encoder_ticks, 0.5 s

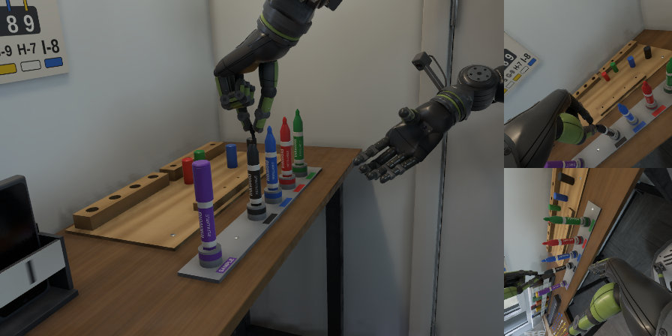R joints -22 11 -36 111 49 -38 77, 232 114 843, -6 100 8, 61 10 -79, 96, tips 15 -12 123, 21 106 124, 4 106 125, -13 107 122, -28 104 102. L joints -15 68 -15 140 17 -73 70, 333 306 898, 2 0 -100, -97 -23 -2, 0, tips 16 -38 125, 16 -56 126, 7 -44 68, -10 -41 60, -22 -40 55. Torso joints 477. Camera -161 775 1045, 70 -65 -30, -70 -71 -6
1797,2173,1643,3309,2604,1620,2919,96,15,-12,123,21,106,124,4,106,125,-13,107,122,-28,104,102,1874,2826,1881,3647,2247,1221,2850,0,16,-38,125,16,-56,126,7,-44,68,-10,-41,60,-22,-40,55,477

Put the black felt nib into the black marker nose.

1797,2173,1643,3309,2604,1620,2920,96,15,-12,123,21,106,124,4,106,125,-13,107,122,-28,104,102,1825,2808,1877,3657,2129,1240,2876,0,16,-44,123,16,-52,124,7,-44,68,-10,-41,61,-21,-40,54,477
